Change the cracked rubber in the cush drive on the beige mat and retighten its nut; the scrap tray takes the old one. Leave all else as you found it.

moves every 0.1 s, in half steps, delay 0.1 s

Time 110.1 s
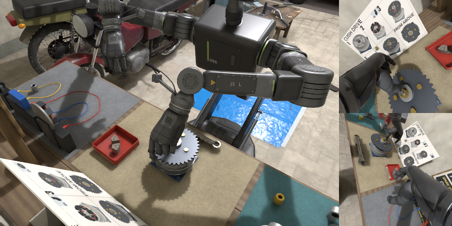C545 R458629439500600500514500401058t515510624i524583625m506584625r490540566l479539559e439613532 L495647364500600500560500580040t513488624i515411626m506456574r490460566l479461559e590598378

L513500518t502506501
L520498509t500508501
L525498503t498510500
L528498500t496512499
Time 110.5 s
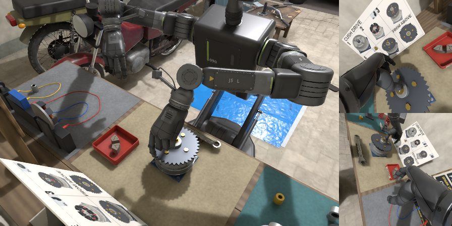C545 R458629439500600500514500401058t515510624i524583625m506584625r490540566l479539559e439613532 L497647367500600500560500580040t521488625i515411626m506456574r490460566l479461559e592598378

L524498497t493512499
Lt490511499
Lt490506499
Lt490500499
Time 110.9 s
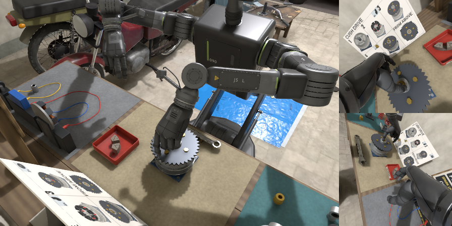C545 R458629439500600500514500401058t515510624i524583625m506584625r490540566l479539559e439613532 L500646368500600500559500580055t518503624i515411626m506456574r490460566l479461559e594598377

Lt493496500
Lt497495500
Lt499494500
L498498501t501494501
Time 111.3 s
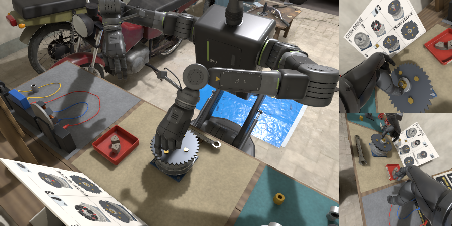C545 R458629439500600500514500401058t515510624i524583625m506584625r490540566l479539559e439613532 L500647367500600500560500580053t510501623i515411626m506456574r490460566l479461559e594598377

Lt502494501
Lt504493501
Lt505491501
Lt506490501
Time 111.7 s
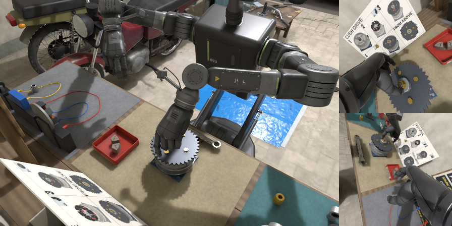C545 R458629439500600500514500401058t515510624i524583625m506584625r490540566l479539559e439613532 L500647367500600500560499580053t510501623i515411626m506456574r490460566l478461559e594598377

Lt507489501
L501496495t507488501
L506496487t508487501
L507496480
L503496475t506485501
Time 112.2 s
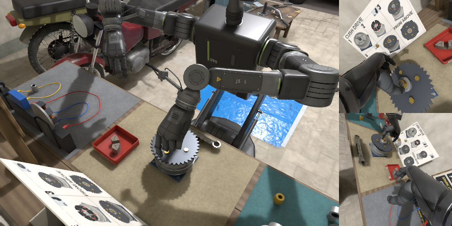C545 R458629439500600500514500401058t515510624i524583625m506584625r490540566l479539559e439613532 L501647366500600501560499580053t516502624i515411626m506456574r490460566l479461559e595598377

L494496474t504483501
L484498477t504482500e486498504
L478498490t506483500
L478496502
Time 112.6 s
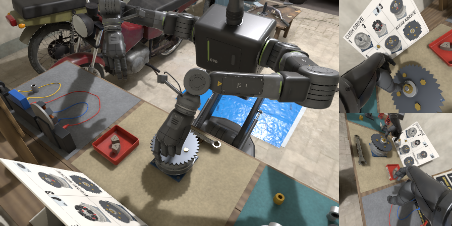C545 R458629439500600500514500401058t515510624i524583625m506584625r490540566l479539559e439613532 L498647362500600501560499580037t518485624i515411626m506456574r490460566l479461559e593598377

L485498509t498506501
L488498514t496511501
L494498517t496511500
L501498521
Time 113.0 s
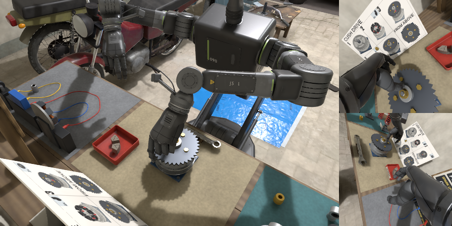C545 R458629439500600500514500401058t515510624i524583625m506584625r490540566l479539559e439613532 L495647364500600500560500580043t516491625i515411626m506456574r490460566l479461559e590598378

L508498521t499506499
L517498520t500508499
L523498514t501512500
L529500506t499516500
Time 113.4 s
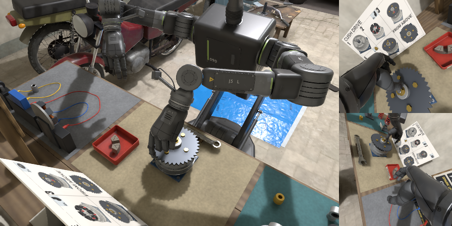C545 R458629439500600500514500401058t515510624i524583625m506584625r490540566l479539559e439613533 L496646367500600500560500580037t520485624i515411626m506456574r490460566l479461559e592598378

L530500503500496500500t495518499
L528500504500488500500t491515498
L522500510500478500500t490510498
L518500519500470500500t493502499e487484510
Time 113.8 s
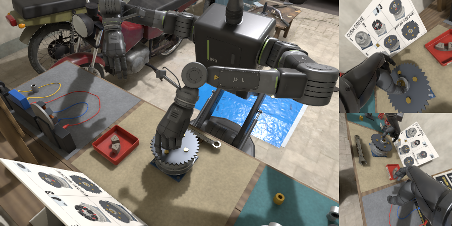C545 R459629439500600500514500401058t515510624i524583625m506584625r490540566l479539559e439613532 L501647368499600500553500585056t514504623i515411626m506456574r490460566l479461559e594597377

L516502527500466500500t500494501e481482511
L518500526500466500500t502492501e483484510
L517496520500472500500e485486509
L516496516500480500500
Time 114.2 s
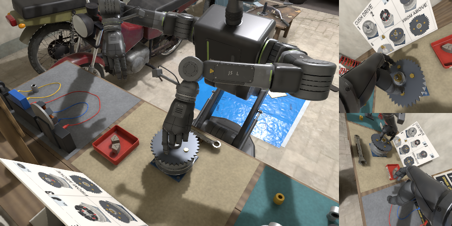C545 R458629439500600500514500401058t515510624i524583625m506584625r490540566l479539559e439613532 L503647373499600500534500594049t515497624i515411626m506456574r490460566l479461559e591594379

L511500510501488497500
Lt500499500
L503500501500498500500
hold
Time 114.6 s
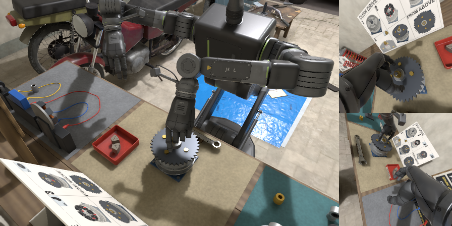C545 R458629439500600500514500401058t515510624i524583625m506584625r490540566l479539559e439613532 L504647374500600500529500596048t515496624i515411626m506456574r490460566l479461559e590593380

hold
L503496501500466500500t500496501i499502500
L502498499500432500500t500490501i499508500
L500498500500412500500t500488500i500511500e421494531
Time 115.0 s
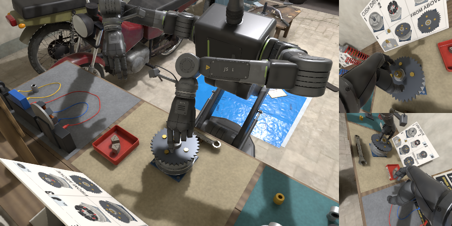C545 R458629439500600500514500401058t515510624i524583625m506584625r490540566l479539559e439613532 L504647374499600500509500600042t515492625i515414626m506456574r490460566l479461559e585593382

L502500499500416500500i500511500e428496531
L504498500499442498500t500491500i500512500
Lt500491500i500513500
L505498501t500491500i500513500
